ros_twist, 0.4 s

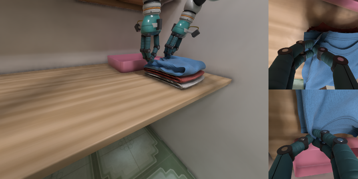R 712 -163 887, 10 29 -95, -68 72 15, 0, tips 0 -8 146, 12 6 148, -12 4 147. L 609 -56 885, 7 -8 -99, 67 -73 11, 0, tips 0 6 147, 12 -7 147, -12 -5 147. Base. Head 2 28. Camera 189 3 952, 88 3 -47, 3 -100 0

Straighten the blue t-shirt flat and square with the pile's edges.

right_twist: {linear: {x: 0.000, y: 0.000, z: 0.000}, angular: {x: 0.00, y: 0.00, z: 0.00}}
right_gripper: {position: 0.000}
right_thumb: {thumb_x: 0.000, thumb_y: 0.000, thumb_z: 0.000}
right_index: {index_x: 0.000, index_y: 0.000, index_z: 0.000}
right_middle: {middle_x: 0.000, middle_y: 0.000, middle_z: 0.000}
left_twist: {linear: {x: 0.013, y: 0.012, z: 0.003}, angular: {x: 0.00, y: 0.00, z: 0.00}}
left_gripper: {position: 0.000}
left_thumb: {thumb_x: 0.000, thumb_y: 0.000, thumb_z: 0.000}
left_index: {index_x: 0.000, index_y: 0.000, index_z: 0.000}
left_middle: {middle_x: 0.000, middle_y: 0.000, middle_z: 0.000}
cmd_vel: {linear: {x: 0.000, y: 0.000}, angular: {z: 0.000}}
head: {pan: 0.00, tilt: 0.00}
